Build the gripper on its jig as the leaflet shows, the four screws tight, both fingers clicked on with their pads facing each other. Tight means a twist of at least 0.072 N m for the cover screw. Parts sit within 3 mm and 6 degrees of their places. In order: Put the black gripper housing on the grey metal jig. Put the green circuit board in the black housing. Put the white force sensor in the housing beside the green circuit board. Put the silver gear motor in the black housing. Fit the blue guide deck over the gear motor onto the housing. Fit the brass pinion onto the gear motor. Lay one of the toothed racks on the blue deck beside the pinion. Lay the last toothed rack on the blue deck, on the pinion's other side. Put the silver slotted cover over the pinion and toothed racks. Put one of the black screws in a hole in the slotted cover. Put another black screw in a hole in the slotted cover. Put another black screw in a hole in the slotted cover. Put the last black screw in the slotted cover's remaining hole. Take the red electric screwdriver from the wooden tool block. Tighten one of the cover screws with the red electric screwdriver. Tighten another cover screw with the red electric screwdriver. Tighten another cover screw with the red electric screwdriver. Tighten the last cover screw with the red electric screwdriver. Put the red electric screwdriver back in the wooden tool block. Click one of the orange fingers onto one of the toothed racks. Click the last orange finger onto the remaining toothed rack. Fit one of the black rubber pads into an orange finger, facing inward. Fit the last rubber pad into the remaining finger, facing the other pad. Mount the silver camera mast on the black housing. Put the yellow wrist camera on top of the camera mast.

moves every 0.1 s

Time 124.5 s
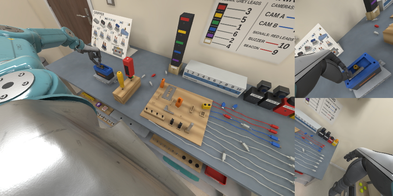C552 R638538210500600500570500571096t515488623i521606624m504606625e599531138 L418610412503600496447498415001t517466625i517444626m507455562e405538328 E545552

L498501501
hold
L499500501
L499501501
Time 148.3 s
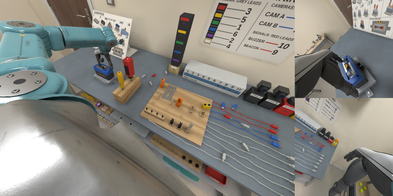C552 R638538210500600500570500571096t515488623i521606624m504606625e599531138 L433607403498600500587501450069t515511623i515396624m507457574e413537334 E545552

hold
hold
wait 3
L502490500t500491502i500511502
L506479501t500485501i500516500
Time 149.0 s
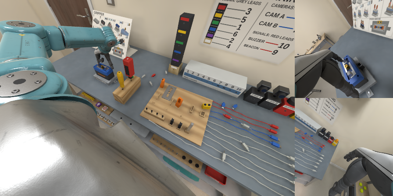C552 R638538210500600500570500571096t515488623i521606624m504606625e599531138 L433605403498600499587501450069t515510624i515397624m507457574e413537334 E545552

L516471502500499500500t500485499i500516496
L526470503t500489495i500512489
L539474504t500491490i501512484
L548480505t501489484i501511487
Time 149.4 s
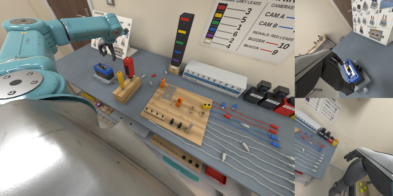C552 R638538210500600500570500571096t515488623i521606624m504606625e599531138 L444593404499600500587501451040t515492620i515419615m507457574e417537338 E545552

L553487506t501490486i501510493
L554492506t501489491i501509498
L554495506t501490497i501505500e543499517
L555498505500499499500t500495499i500504500
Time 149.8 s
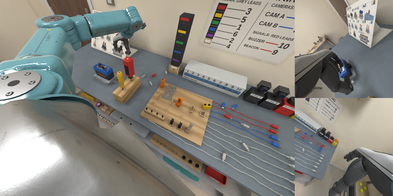C552 R638538210500600500570500571096t515488623i521606624m504606625e599531138 L466589406499600499587501451021t517479606i517430608m507457574e434537346 E545552

L555499503t500498500i500502500
L555501499
L554502494t500499500
L553504490t500500499i500501500
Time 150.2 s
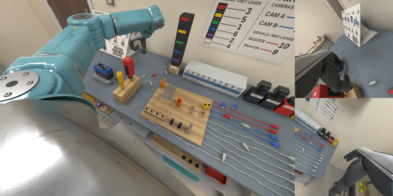C552 R637538210500600500570500571096t515488623i521606624m504606625e599531138 L489589406499600499588500452018t517477606i517432608m507457574e454538350 E545552

L551505484t500496499i501505499m500500498
L549506478t500499500i500501500m499500500e537502497
L546506472t500496500i500503499m500500499e532501496
L543504468t500499501i499498501m500500501e529501495
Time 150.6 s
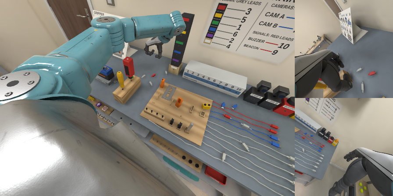C552 R638538210500600500570500571096t515488623i521606624m504606625e599531138 L508592399499600499588500452014t517475606i518435607m506457573e470539349 E545552

L540500464e526496495
L538496462500499499500e524487494
L536501460i500499500e526485493
L533511461e527488491
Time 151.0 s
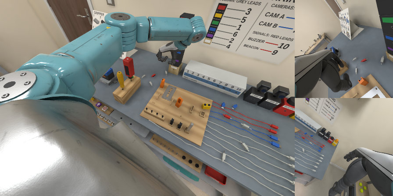C552 R638538210500600500570500571096t515488623i521606624m504606625e599531138 L527592382500600500588500452014t517473607i517433608m506457574e481536347 E545552

L529525466e528498490
L524536473e526509489
L517545481
L511547487
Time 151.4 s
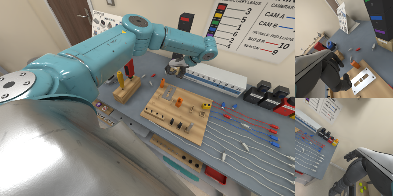C552 R638538210500600500570500571096t515488623i521606624m504606625e599531138 L537606370500600500588500453014t517473607i517433608m506457574e492539342 E545552

L506545492
L504540495
L502533497
L501526498
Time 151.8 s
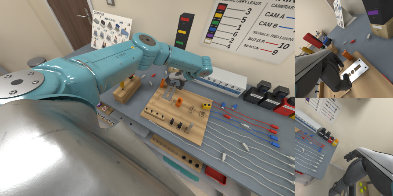C552 R638538210500600500570500571096t515488623i521606624m504606625e599531138 L539623367500600499588500453014t517473607i517433608m506457574e497549338 E545552

L500519500501500500500
L501513500
L500507500
L500503500
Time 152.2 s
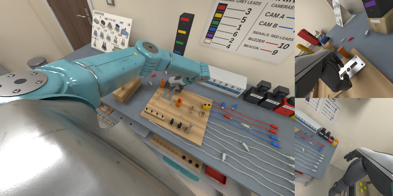C552 R638538210500600500570500571096t515488623i521606624m504606625e599531138 L539629367500600500588500453014t517473607i517433608m506457574e498553336 E545552

hold
hold
hold
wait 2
L501506500
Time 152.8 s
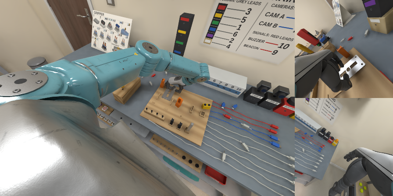C552 R638538210500600500570500571096t515488623i521606624m504606625e599531138 L540630367500600500588500453014t517473607i517433608m506457574e498553336 E545552

L502513499
L502517499
L501516500
L500514500
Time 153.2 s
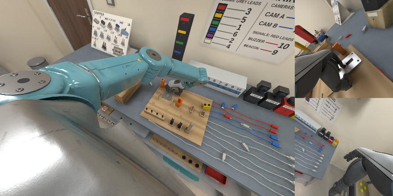C552 R638538210500600500570500571096t515488623i521606624m504606625e599531138 L540636367500600500588500453014t517473607i517433608m506457574e501557333 E545552

L499511500
hold
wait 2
Lt501497500i500502501
Lt501495500i500504501
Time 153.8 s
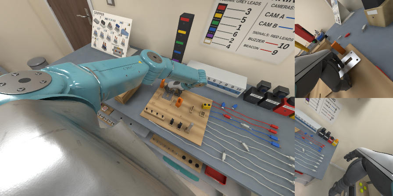C552 R638538210500600500570500571096t515488623i521606624m504606625e599531138 L540638367499600501588501453013t517473607i517433607m506457574e502559332 E545552

L501503499499500499500
Li500504501
Lt500498499i500500501
hold
Lt500500499i501503499
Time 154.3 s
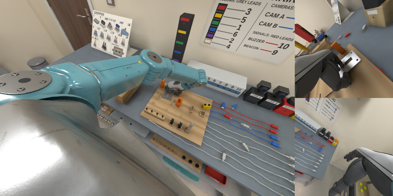C552 R638538210500600500570500571096t515488623i521606624m504606625e599531138 L540638367500600500588501453007t518468606i518436608m506457574e502559332 E545552

Lt500497498i501507497m500500497
Lt501494497i502510496
Lm500500497
Lt501492496m500500497
L501501500m500500497
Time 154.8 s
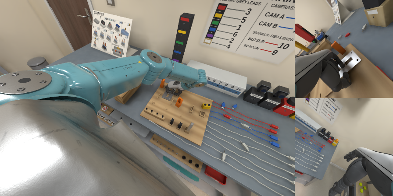C552 R638538210500600500570500571096t515488623i521606624m504606625e599531138 L540638367499600500588501453007t518469606i518437607m506457570e502559332 E545552

L501499500m500500497e501495502
L501497500m500500497
L501493500
L499485500m500500497
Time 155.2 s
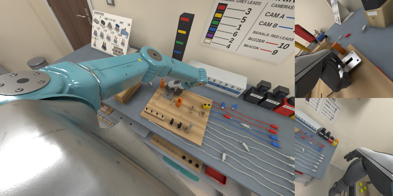C552 R638538210500600500570500571096t515488623i521606624m504606625e599531138 L540636367500600500588500453007t518469606i518437608m506457566e501557333 E545552

L498476501500501500500
L497467503500505500500
L495460506500509500500m500499498
L490455511500513501500
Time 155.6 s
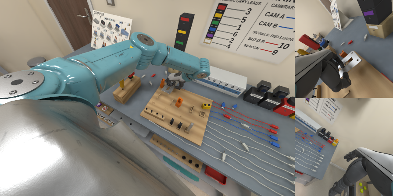C552 R638538210500600500570500571096t515488623i521606624m504606625e599531138 L538621369500600500583500445008t518469606i518437608m506456564e495548339 E545552

L485453515500515501500e471467520
L480455520500515501500e466467518
L476460525500515501500e463472515
L472465529499516500500e458475512
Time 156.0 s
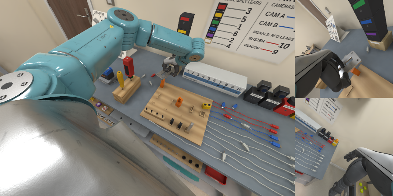C552 R637538210500600500570500571096t515488623i521606624m504606625e599531138 L529602378499600501568501427008t517469606i518437608m506456563e480535347 E545552

L469470531500516500500
L466476533500516501500
L464481534500516501500
L461484533500515500500
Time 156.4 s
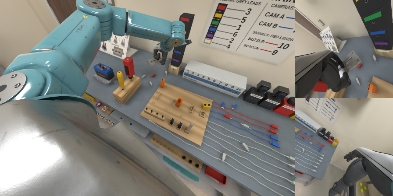C552 R638538210500600500570500571096t515488623i521606624m504606625e599531137 L515593392499600500549501413008t517469606i518437608m506456563e461529350 E545552

L458486531501515500500e451495498
L455489528501516500500e449496494
L453492524500516500500
L451495520500516500500
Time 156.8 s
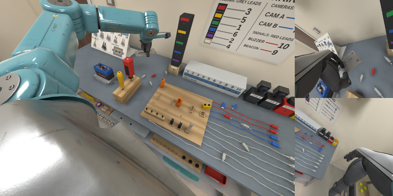C552 R638538210500600500570500571096t515488623i521606624m504606625e599531137 L498589402499600501531501405008t517469606i518437608m506456563e440528347 E545552

L449497517501516500500
L448497513501516500500
L447498508500516500500
L446500503500516500500
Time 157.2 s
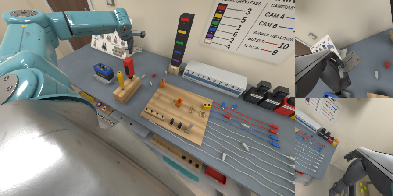C552 R638538210500600500570500571096t515488623i521606624m504606625e599531137 L476588407500600502507502400008t517469606i518437608m506456563e419532339 E545552

L446501500501516500500
L446503498501516500500
L447504496500516500500e468517467
L447507495500515500500e473519468
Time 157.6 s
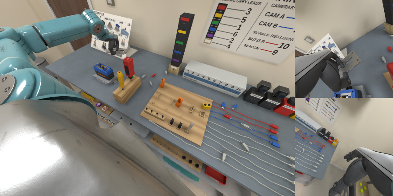C552 R638538210500600500570500571096t515488623i521606624m504606625e599531138 L450589406501600502481503402008t517469606i518437608m506456563e402538325 E545552

L448510495500515500500e478515471
L450514496500516500500e484511476
L453518496500516500500
L462522497501514500500
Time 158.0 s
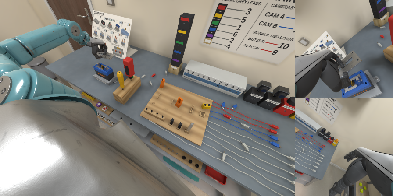C552 R638538210500600500570500571096t515488623i521606624m504606625e599531138 L430596405502600503460503408008t517469606i518437608m506456563e395544315 E545552

L470524498501512501500
L480523498500509501500
L488521499500507500500
L495517499500505500500
